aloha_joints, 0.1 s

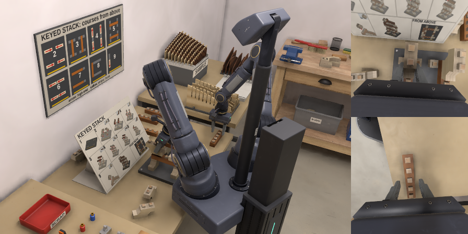R joints 20 33 3 117 -43 31 -95, 384 -307 60, 0 0 -100, 91 41 0, 50. L joints -18 33 11 132 -80 42 123, 373 117 126, 34 17 -92, 43 -90 0, 29. Torso joints 534. Base. Camera -668 946 1105, 64 -57 -52, -63 -77 6
[-0.316, 0.572, 0.191, 2.305, -1.400, 0.731, 2.145, 0.26, 0.352, 0.568, 0.046, 2.043, -0.747, 0.546, -1.657, 0.46, 0.534, 0.000, 0.000, 0.000]

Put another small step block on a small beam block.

[-0.320, 0.586, 0.182, 2.314, -1.441, 0.720, 2.180, 0.00, 0.352, 0.567, 0.046, 2.043, -0.747, 0.546, -1.658, 0.46, 0.533, 0.000, 0.000, 0.000]
